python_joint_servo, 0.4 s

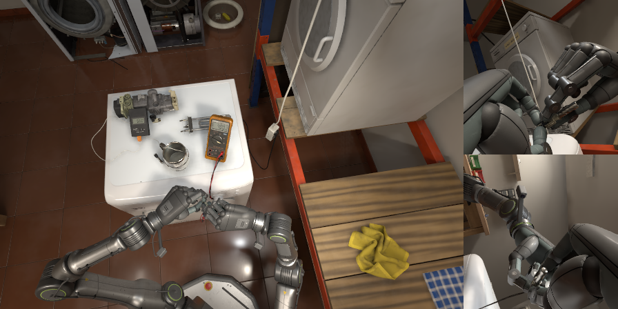R joints 104 -4 69 95 -64 -55, 458 307 116, 6 92 -40, -67 33 67, 0, tips 19 44 148, 19 69 149, 8 54 75, -12 51 67, -26 49 60. L joints 40 136 117 114 -24 48, 470 331 99, 67 -38 -64, -69 0 -73, 0, tips 21 -45 127, 22 -65 129, 8 -53 75, -12 -50 67, -26 -49 61. Torso joints 81. Camera 372 153 965, 31 22 -93, 59 -81 1
right.servo_j([1.814, -0.073, 1.207, 1.665, -1.124, -0.954])
right.gripper.move(0.000)
right.move_thumb(0.019, 0.044, 0.148)
right.move_index(0.019, 0.069, 0.149)
right.move_middle(0.008, 0.054, 0.075)
right.move_ring(-0.012, 0.051, 0.067)
right.move_little(-0.026, 0.049, 0.060)
left.servo_j([0.699, 2.371, 2.034, 1.991, -0.418, 0.835])
left.gripper.move(0.000)
left.move_thumb(0.021, -0.045, 0.127)
left.move_index(0.022, -0.065, 0.129)
left.move_middle(0.008, -0.053, 0.075)
left.move_ring(-0.012, -0.050, 0.067)
left.move_little(-0.026, -0.049, 0.061)
torso.move(0.081)

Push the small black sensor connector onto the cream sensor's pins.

right.servo_j([1.815, -0.073, 1.206, 1.665, -1.124, -0.955])
right.gripper.move(0.017)
right.move_thumb(0.018, 0.032, 0.148)
right.move_index(0.018, 0.080, 0.149)
right.move_middle(0.008, 0.052, 0.085)
right.move_ring(-0.012, 0.049, 0.075)
right.move_little(-0.025, 0.046, 0.066)
left.servo_j([0.700, 2.370, 2.034, 1.991, -0.419, 0.834])
left.gripper.move(0.001)
left.move_thumb(0.023, -0.062, 0.117)
left.move_index(0.026, -0.047, 0.118)
left.move_ring(-0.012, -0.051, 0.067)
left.move_little(-0.026, -0.050, 0.061)
